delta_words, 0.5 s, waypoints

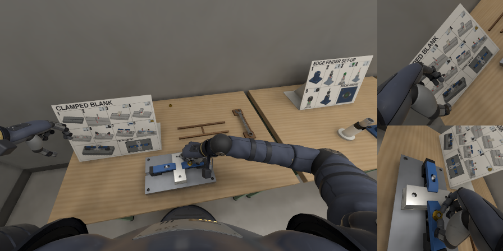R 9 601 234, 2 100 -4, -93 3 35, 3, tips 14 34 106, 18 60 107, 6 44 74, -9 41 67, -20 40 61. L -434 408 221, 0 100 0, -16 0 -99, 49, tips 15 -15 124, 24 -78 125, 6 -79 125, -10 -40 66, -21 -39 60. Base. Camera 680, 0 80 59, 100 0 0

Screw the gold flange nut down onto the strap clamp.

R left 1 near 3 tipaway 0 open 7t497496500i505505501m500500499r500500500l500500500 L near 1 tipaway 0 open 1t500500500i500500500m500500500r500500499l500500500 B500500500
